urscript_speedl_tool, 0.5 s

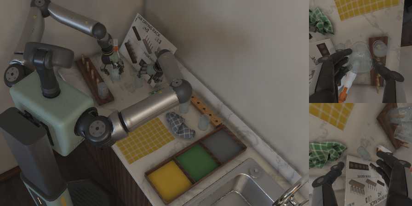R 58 1212 1211, -29 88 37, -90 -39 22, 80, tips 0 -50 145, 23 47 147, 0 48 147, -23 48 147. L -139 1190 1221, 15 98 9, -93 17 -32, 53, tips 0 34 145, 23 -29 146, 0 -36 146, -23 -27 147. Base. Camera 2320, 6 76 64, 100 -8 0

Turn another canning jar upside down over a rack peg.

speedl(in_tool([-0.083, 0.068, 0.104, 0.40, 0.12, -0.12]), a=5) # right
rq_move(93) # right
set_thumb([0.000, 0.000, 0.000]) # right
set_index([0.000, 0.000, 0.000]) # right
set_middle([0.000, 0.000, 0.000]) # right
set_ring([0.000, 0.000, 0.000]) # right
speedl(in_tool([-0.155, 0.126, 0.003, -0.30, -0.24, -0.06]), a=5) # left
rq_move(179) # left
set_thumb([0.000, 0.000, 0.000]) # left
set_index([0.000, 0.000, 0.000]) # left
set_middle([0.000, 0.000, 0.000]) # left
set_ring([0.000, 0.000, 0.000]) # left
set_base([0.000, 0.000, 0.000])
